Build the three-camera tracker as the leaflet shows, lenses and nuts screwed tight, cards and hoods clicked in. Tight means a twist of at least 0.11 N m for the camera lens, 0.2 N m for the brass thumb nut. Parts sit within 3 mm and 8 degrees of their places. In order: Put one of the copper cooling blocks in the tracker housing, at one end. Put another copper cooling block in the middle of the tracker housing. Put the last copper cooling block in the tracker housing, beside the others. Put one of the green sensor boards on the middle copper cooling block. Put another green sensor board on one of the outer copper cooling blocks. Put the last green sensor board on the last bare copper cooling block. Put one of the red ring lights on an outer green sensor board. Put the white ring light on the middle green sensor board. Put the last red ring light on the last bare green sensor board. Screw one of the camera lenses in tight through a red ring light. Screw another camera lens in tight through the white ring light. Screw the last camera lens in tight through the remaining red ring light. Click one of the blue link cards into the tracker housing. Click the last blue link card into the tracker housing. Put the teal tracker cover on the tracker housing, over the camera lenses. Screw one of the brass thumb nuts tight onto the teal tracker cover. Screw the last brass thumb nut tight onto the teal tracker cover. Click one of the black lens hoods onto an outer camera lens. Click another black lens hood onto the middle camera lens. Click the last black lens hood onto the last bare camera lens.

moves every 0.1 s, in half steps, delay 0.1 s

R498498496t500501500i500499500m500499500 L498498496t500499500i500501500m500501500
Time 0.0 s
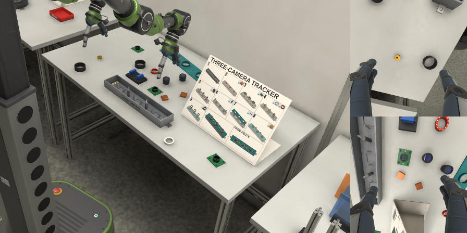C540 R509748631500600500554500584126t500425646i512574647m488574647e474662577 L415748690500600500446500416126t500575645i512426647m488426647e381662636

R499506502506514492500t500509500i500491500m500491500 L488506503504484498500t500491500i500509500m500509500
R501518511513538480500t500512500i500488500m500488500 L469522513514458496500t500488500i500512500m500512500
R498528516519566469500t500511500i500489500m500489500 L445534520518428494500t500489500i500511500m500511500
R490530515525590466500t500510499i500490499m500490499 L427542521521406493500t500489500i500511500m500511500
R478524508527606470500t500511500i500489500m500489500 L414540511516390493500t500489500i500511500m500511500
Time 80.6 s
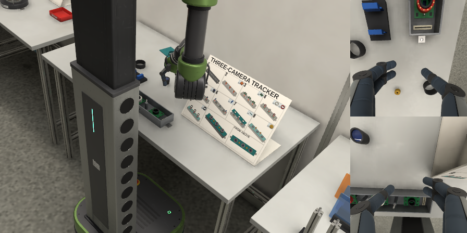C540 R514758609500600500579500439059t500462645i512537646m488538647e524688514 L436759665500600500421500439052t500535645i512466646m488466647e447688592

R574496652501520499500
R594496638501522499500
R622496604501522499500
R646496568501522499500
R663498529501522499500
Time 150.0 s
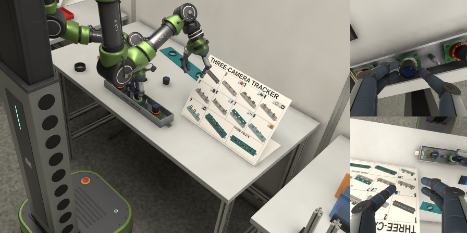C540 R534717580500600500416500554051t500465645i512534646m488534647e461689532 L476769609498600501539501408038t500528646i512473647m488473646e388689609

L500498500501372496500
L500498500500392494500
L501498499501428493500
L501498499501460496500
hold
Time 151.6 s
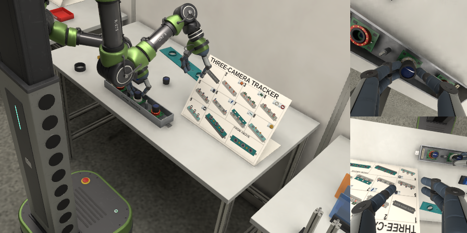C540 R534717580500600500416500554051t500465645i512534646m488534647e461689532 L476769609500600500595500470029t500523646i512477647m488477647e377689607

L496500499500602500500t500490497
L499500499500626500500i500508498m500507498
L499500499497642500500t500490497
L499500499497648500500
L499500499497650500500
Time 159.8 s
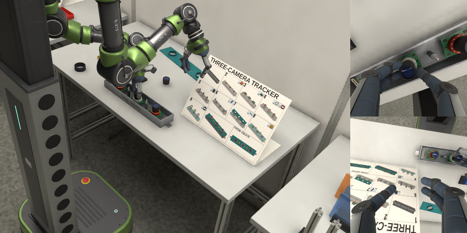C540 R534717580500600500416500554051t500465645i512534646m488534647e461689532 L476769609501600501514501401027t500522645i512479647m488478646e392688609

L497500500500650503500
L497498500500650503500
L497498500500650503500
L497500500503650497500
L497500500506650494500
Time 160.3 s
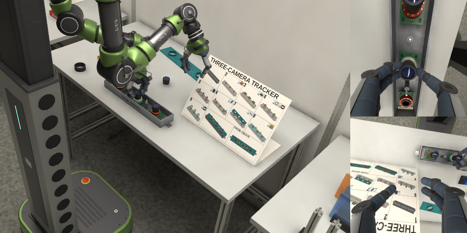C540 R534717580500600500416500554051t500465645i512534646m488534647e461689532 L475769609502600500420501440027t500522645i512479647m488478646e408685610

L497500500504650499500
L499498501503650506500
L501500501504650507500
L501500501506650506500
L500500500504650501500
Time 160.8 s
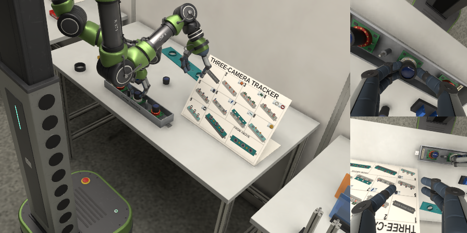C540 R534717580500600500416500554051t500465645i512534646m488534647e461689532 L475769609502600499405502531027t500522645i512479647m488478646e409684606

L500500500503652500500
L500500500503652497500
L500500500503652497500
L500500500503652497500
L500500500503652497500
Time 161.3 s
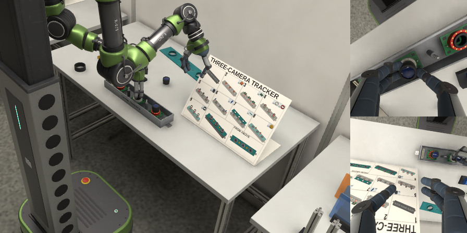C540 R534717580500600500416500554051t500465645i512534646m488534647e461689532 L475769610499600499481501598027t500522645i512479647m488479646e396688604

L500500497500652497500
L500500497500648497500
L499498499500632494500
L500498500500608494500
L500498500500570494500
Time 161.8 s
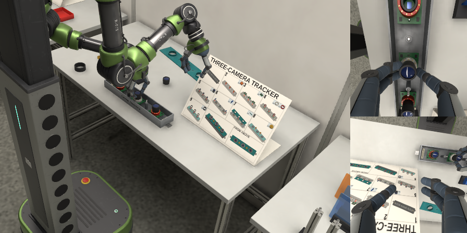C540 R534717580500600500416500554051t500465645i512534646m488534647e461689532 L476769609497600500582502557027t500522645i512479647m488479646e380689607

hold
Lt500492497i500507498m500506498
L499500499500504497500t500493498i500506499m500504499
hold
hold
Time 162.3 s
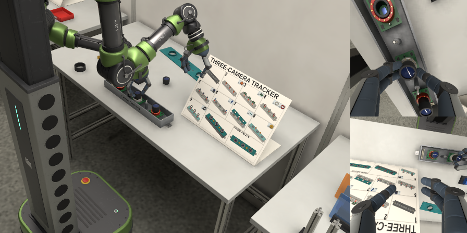C540 R534717580500600500416500554051t500465645i512534646m488534647e461689532 L476769610499600500595501530027t500522645i512479647m488478646e376689607

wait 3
L500500497
hold
hold
Lt500492498i500507498m500506498
Lt500491498i500508498m500507498
Lt500490497i500509497
hold
Lt500495499i500505499m500504499
L499498499t500501500i500500501m500501500
L499498499500496500500t500502500i500498500m500498500
L499498499500492500500t500503500i500497500m500497500
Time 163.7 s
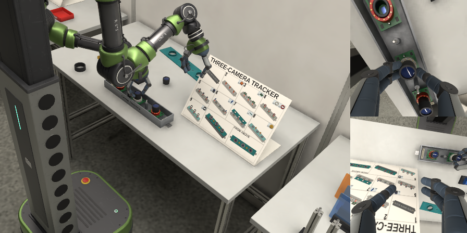C540 R534717580500600500416500554051t500465645i512534646m488534647e461689532 L476769609500600500596500530029t500523646i512478647m488478647e376689607

L499498499500474500500t500503500i500496500m500496500
L497498500500446500500t500503500i500496500m500496500
L497498500500412500500i500497500m500498500
L497496500500382500500t500502500m500499500
L500496500501362499500
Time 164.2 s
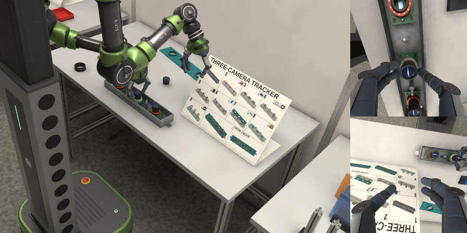C540 R534717580500600500416500554051t500465645i512534646m488534647e461689532 L475769609499600499580501560037t500527646i512473647m488473647e378689607

L500496500501352499500m500499500
L500496500503348500500i500500499
L499496501503346500500
L497498500503346503500
L497498500503346503500
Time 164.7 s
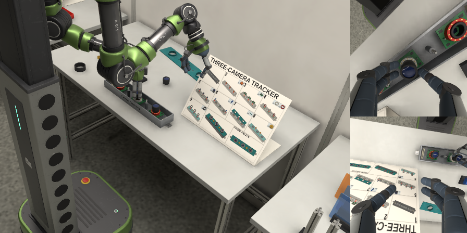C540 R534717580500600500416500554051t500465645i512534646m488534647e461689532 L476769609501600499487501599039t500528646i512473646m488473647e394688605

L496498499500346503500
L494496500499346499500
L494496500496346496500
L493498499494346492500
L493498499494356494500
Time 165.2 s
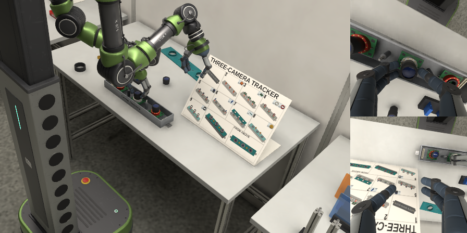C540 R535717580500600500416500554051t500465645i512534646m488534647e461689532 L475769609504600501406503534039t500528646i512473646m488473647e408685605

L496498499494376503500
L497496500494408509500
L499498499496446507500
hold
hold
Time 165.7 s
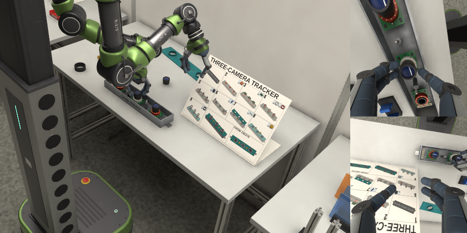C540 R534717580500600500416500554051t500465645i512534646m488534647e461689532 L475769609502600501406502466039t500528646i512473646m488473647e409684609

hold
L497498500
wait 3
L499498501
hold
hold
Lt500495500i500504500m500505500
L497500500500502500500
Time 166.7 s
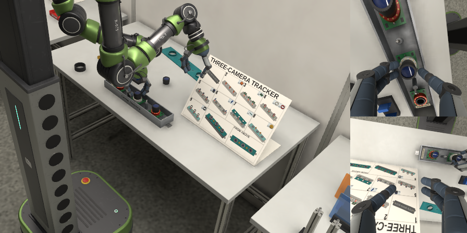C540 R534717580500600500416500554051t500465645i512534646m488534647e461689532 L475769609502600500407502463039t500528646i512473646m488473647e409684609

L497500500500504497500t500495500i500504500m500505500
L497500500500506497500t500495500i500504500m500505500
L496498499500510497500t500499500i500504500m500505500
L497498500501520496500i500501500m500500499
L497500500503544494500t500494498i500503499m500504499
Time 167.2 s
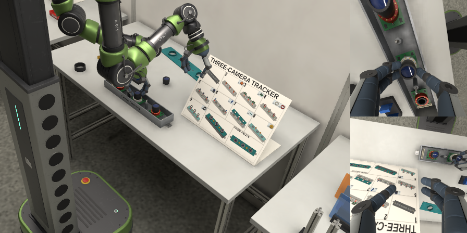C540 R534717580500600500416500554051t500465645i512534646m488534647e461689532 L475769609503600500406503466029t500524646i512477647m488478647e408684609

L497500500503570494500t500488496i500506498m500507498
L497500500504602501500t500484495i500510497m500511497
L500500500504626510500t500486495
L500500500504642513500i500511497m500512497
L500500500503648508500
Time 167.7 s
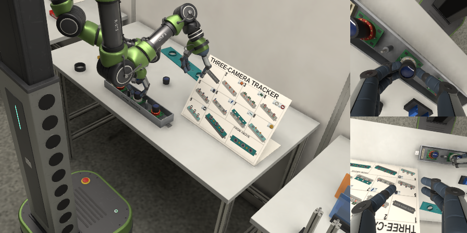C540 R534717580500600500416500554051t500465645i512534646m488534647e461689532 L475769609503600500404503528026t500521645i512478646m488478647e408684607

L500502500504650504500
L497502500503648500500
L497504500503642500500
L496504501503630500500
L497504500503614500500
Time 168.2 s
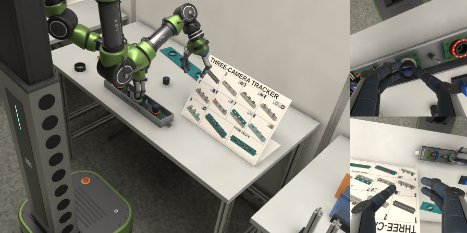C540 R534717580500600500416500554051t500465645i512534646m488534647e461689532 L475769609500600499475501597026t500522645i512478646m488479647e400687604

L497504500501598499500
L499504499501578499500
L497504500501560499500
L497504500501536499500
hold
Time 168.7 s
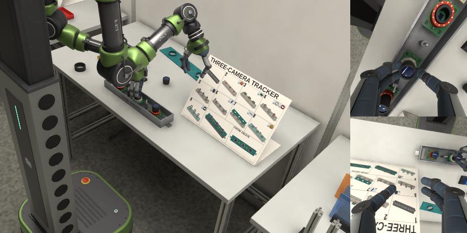C540 R534717580500600500416500554051t500465645i512534646m488534647e461689532 L476769610499600500535500594026t500521645i512478646m488479646e389689605

hold
hold
hold
L499504499499512499500
L499506499499524499500
L499506499500534500500
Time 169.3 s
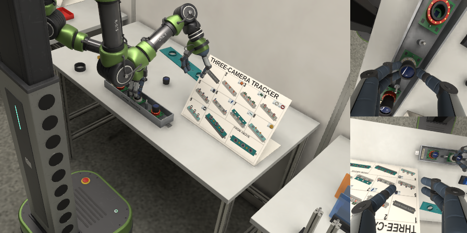C540 R534717580500600500416500554051t500465645i512534646m488534647e461689532 L476769610500600501540500592026t500521645i512478646m488479646e387689606

L497506500500534500500
L497506500500526500500
hold
hold
hold
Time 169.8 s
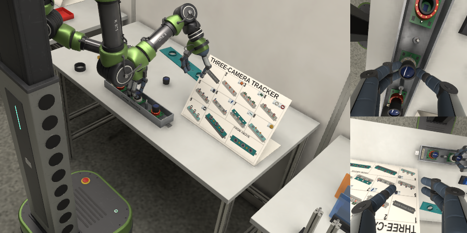C540 R534717580500600500416500554051t500465645i512534646m488534647e461689532 L476769610499600500557500582026t500521645i512478646m488479646e384689606

hold
L496506499499512499500
L496506499499524499500
L496506499500534500500
L496506499500536500500
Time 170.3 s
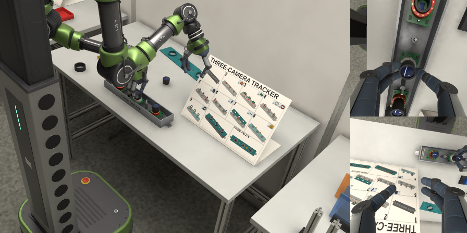C540 R534717580500600500416500554051t500465645i512534646m488534647e461689532 L476770610500600500563500577027t500522645i512477646m488479646e383689606

L494506500500526500500
Lt500487496i500513496m500508497
hold
hold
hold
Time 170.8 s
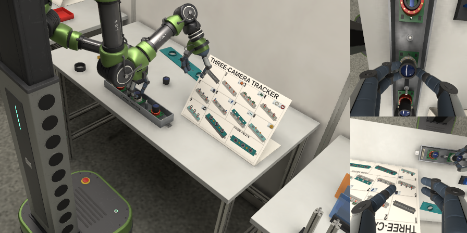C540 R534717579500600500416500554051t500465645i512534646m488534647e461689532 L476770609500600500573500568025t500521645i512477646m488481645e381689607

Lt500490497i500510497m500505499
R494498506500498500500 Lt500497499i500504499m500502500
R485498535500490500500 L493504501t500501500i500499500m500499500
R471498572500480500500 L493502501t500502500i500498500m500498500
R460498609500468500500 L493492501t500503500i500497500m500497500
R450498633500458500500 L496478501t500504500i500496500m500496500
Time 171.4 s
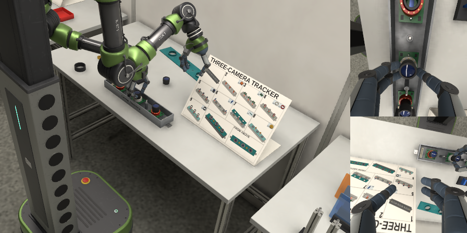C540 R533717584500600500413500550051t500465645i512534646m488534647e462689534 L476770609500600500573500568029t500523645i512475646m488480645e381689607

R444498645500448500500 L497444503499498499500t500509500i500494500m500490500
R442500647500442500500 L496412507499494499500m500490500
R443502649503438500500 L486384528500488500500t500505500m500493501
R443510649503436500500 L476374552500482500500
R446526646503434500500 L462386587500476500500
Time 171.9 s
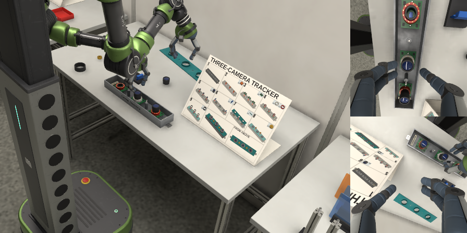C540 R524717610500600499402500520051t500465645i512534646m488534647e466687544 L475760611500600500572500569045t500532645i512469646m488470646e377689607

R449546640501432501500 L453408613500472500500
R453572628501432501500 L444434633501470501500
R457598612503432500500 L440456643501468501500
R467620588503434500500 L439474648501466501500
R474636567503438500500 L439488650501464501500
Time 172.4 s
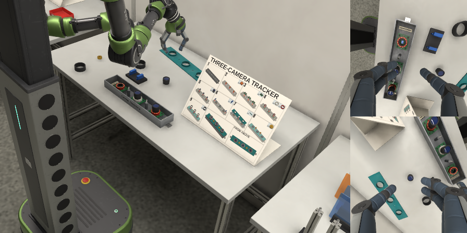C540 R513726639500600498404500473051t500465645i512534646m488534647e467684556 L467740631500600499559500581047t500532645i512468646m488468647e371689606

R482644544504444501500 L437494652503464500500
R486644528504450501500 L439498653503464500500
R492628514504462501500 L436500653503466500500
R497602506503472500500 L437502655501466501500
R500564500503484500500 L437504655501468501500
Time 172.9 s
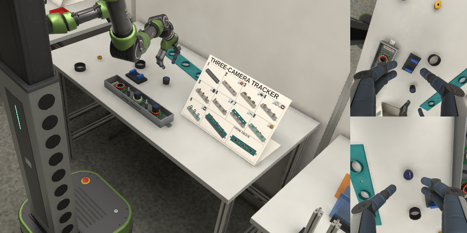C540 R508756652500600499424499435051t500465645i512534646m488534647e468683561 L454738665500600499535501594047t500532645i512468646m488468647e374689604

L439508650501472501500
L446514632503478500500
L455520605503482500500
L471516567
hold
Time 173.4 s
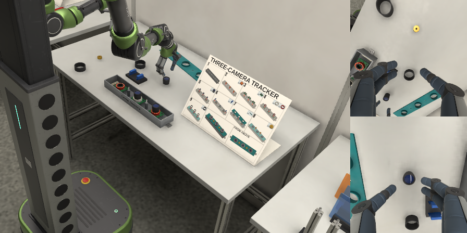C540 R508764652500600500429500430051t500465645i512534646m488534647e469682562 L442740694500600499517501599047t500533645i512468646m488468647e383689611

hold
hold
hold
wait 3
L500500497
hold
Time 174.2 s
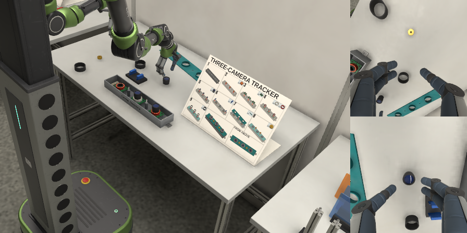C540 R508764652500600500429500430051t500465645i512534646m488534647e469682562 L440741698500600500515500599047t500532645i512468646m488468647e384689613

hold
R500520497t500505500i500495500m500495499 L500498497
R500540497
R500554497m500495500
R501554499t500504500i500496500m500496500
R500544497t500504500i500495500m500496500
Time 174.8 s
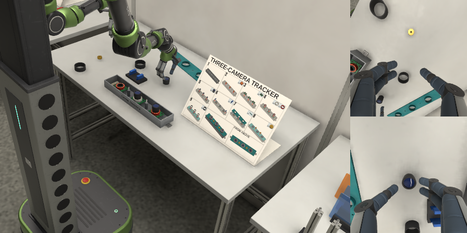C540 R509771652500600500429500430042t500470645i512529646m488529646e469681564 L441741698500600500515500599047t500533645i512468646m488468647e384689613

R500532497t500504500m500495500 L500498497
Rt500504500i500496500
Rt500504500i500496500m500496500
Rt500504500i500496500m500496500
Rt500501500i500496500m500496500
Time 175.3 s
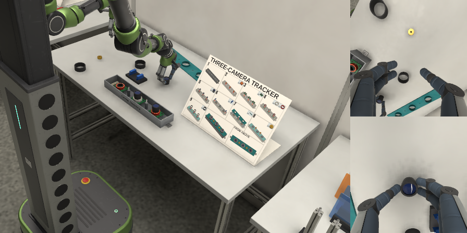C540 R509776652500600500429500430031t500476645i512523646m488524646e471679568 L441741698500600500515500599047t500532645i512468646m488468647e384689613

Rt500499500i500496500m500501500
Rt500502500i500499500m500499500
Rt500507498i500497499m500496499
Rt500509497i500496498m500494498
Rt500507498i500496499m500495499
Ri500495498m500494498
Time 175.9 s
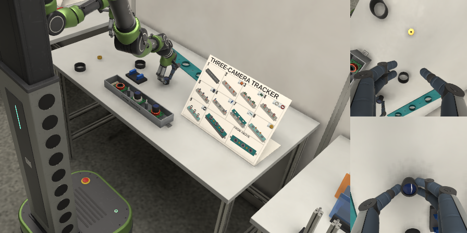C540 R509776652500600500429500430028t500477645i512522646m488523646e471679568 L441741698500600500515500599047t500532645i512468646m488468647e384689613

hold
Rt500507498
Ri500495499
R499498496
hold
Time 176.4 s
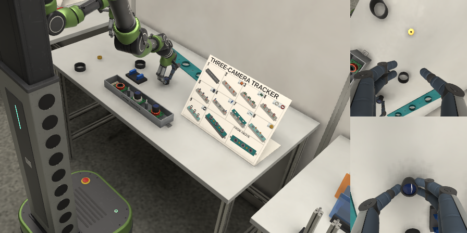C540 R509776652500600500429500430027t500477645i512521646m488522646e471679568 L441741698500600500515500599047t500532645i512468646m488468647e384689613

hold
Rt500508498i500494498m500494498
Rm500493498
hold
Ri500493498
hold
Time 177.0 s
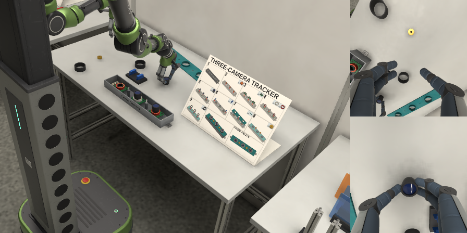C540 R509776652500600500429500430027t500477645i512521646m488522646e471679567 L441741698500600500515500599047t500532645i512468646m488468647e384689613

R500490497
R500478497
R491458494500496500500
R476438490500490500500
R445428479500480500500
R405430462500470500500
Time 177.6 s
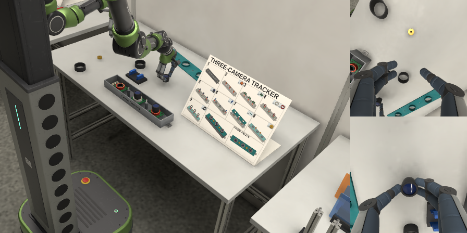C540 R507771652500600500430500428027t500477645i512521646m488522646e469682563 L441741698500600500515500599047t500532645i512468646m488468647e384689613

R371444449500462500500t500510497m500492498
R351464443499454501500
R343482440499454501500
R340494440499454501500t500509497
R345504440499458501500
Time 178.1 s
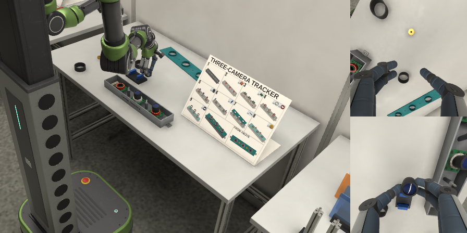C540 R483760643500600500451500413027t500478645i512521646m488522646e460688544 L440741698500600500515500599047t500532645i512468646m488468647e384689613

R355510444499462501500
R384520453499470504500
R419530468500480503500
R455530481500488503500
R479522490
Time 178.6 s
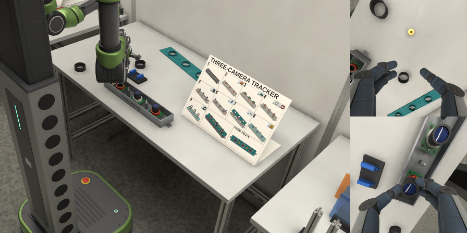C540 R456763633500600499474499403027t500478645i512521646m488522646e457689532 L441741698500600500515500599047t500532645i512468646m488468647e384689613

hold
hold
hold
hold
R500504500
R500508500499500501500
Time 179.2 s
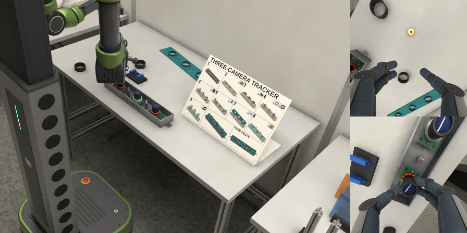C540 R454766632499600499477499403027t500478645i512521646m488522646e457689531 L441741698500600500515500599047t500532645i512468646m488468647e384689613

R500512500
R500512500
R501510499
R501506499
R500504497
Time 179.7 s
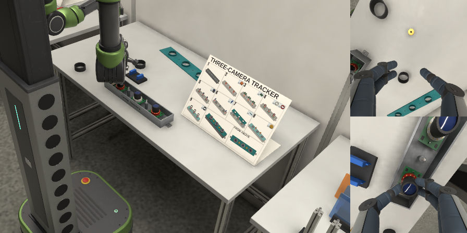C540 R454768632499600498477498403027t500478645i512521646m488522646e457689533 L441741698500600500515500599047t500532645i512468646m488468647e384689613

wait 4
R499500499
R499502499
hold
hold
R499500496501532499500
R499502496503566497500
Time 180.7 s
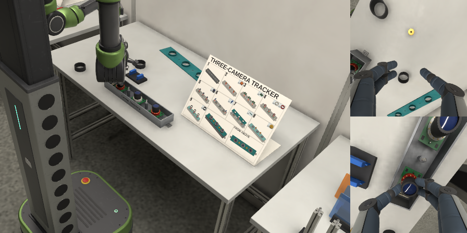C540 R454769632499600498476498403027t500478645i512521646m488522646e457689533 L441741698500600500515500599047t500532645i512468646m488468647e384689613

R499502496503604497500
R499502496503628497500
R500502497501644499500t500508498
R500500497500650497500
R500500497500654497500
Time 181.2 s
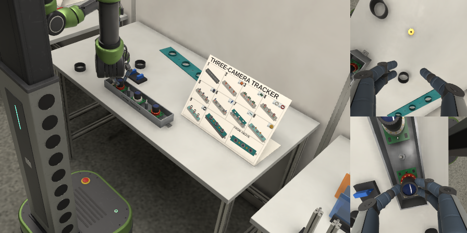C540 R454769631498600500415498448027t500477645i512521646m488522646e455688539 L441741698500600500515500599047t500532645i512468646m488468647e384689613

R499500499499654496500
R499500499497654497500
R499500499499654499500
R500500497497652500500
R499500496497652500500
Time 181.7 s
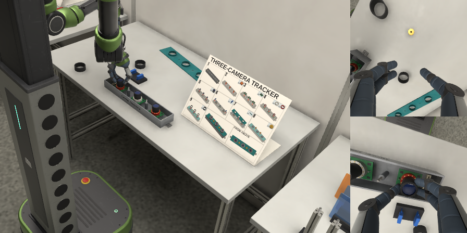C540 R453769631499600501414499552027t500477645i512520646m488521646e452684558 L441741698500600500515500599047t500532645i512468646m488468647e384689613

R500502497497652500500
R499500499497654500500
R499500499496654501500
R499500499497654503500
R499500499497654503500
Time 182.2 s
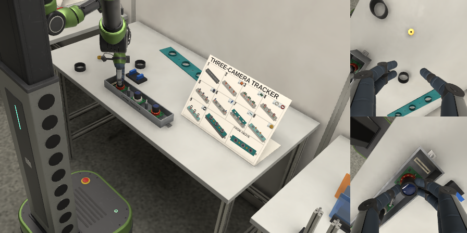C540 R453769632501600501505499600027t500477645i512520646m488521646e455680568 L441741698500600500515500599047t500532645i512468646m488468647e384689613

R500502497499654501500
R500502497499654501500
R500502497500654503500
R500500497500654503500
R500500497500654503500
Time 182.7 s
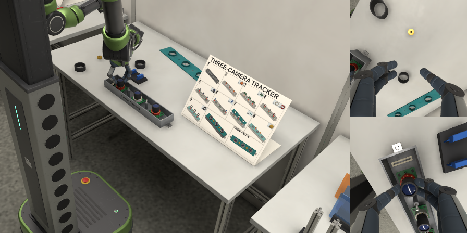C540 R453769632501600500585499552027t500477645i512520646m488521646e460684560 L441741698500600500515500599047t500533645i512468646m488468647e384689613

R500502497500654503500
R500502497501654501500
R500502497503652500500
R500500497504646501500
R500500497504632501500
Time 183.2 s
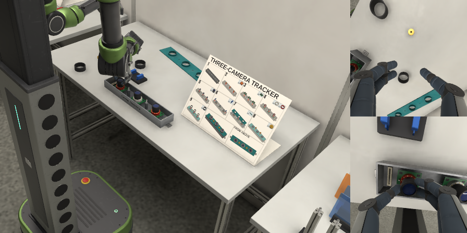C540 R453769632501600498580498440027t500477645i512520646m488521646e458688542 L441741698500600500515500599047t500532645i512468646m488468647e384689613

R500500497504610501500
R499500499504574501500
R499500499503540500500
hold
hold
